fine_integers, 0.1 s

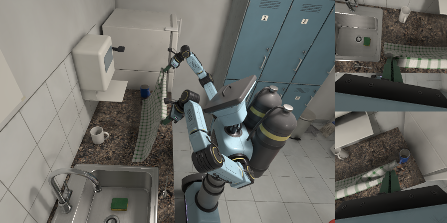R 410 -559 340, 62 -9 -78, -14 -99 1, 3. L 406 6 339, 50 -9 -86, -17 -99 0, 3. Camera 453 773 1064, -5 -76 -65, -100 0 8
41041,-55883,34024,29097,-2012,10191,287,40608,587,33859,29770,-2566,8195,286

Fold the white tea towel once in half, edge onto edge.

40885,-55792,38662,28470,-2469,11234,494,40686,639,38516,29266,-3028,9108,482
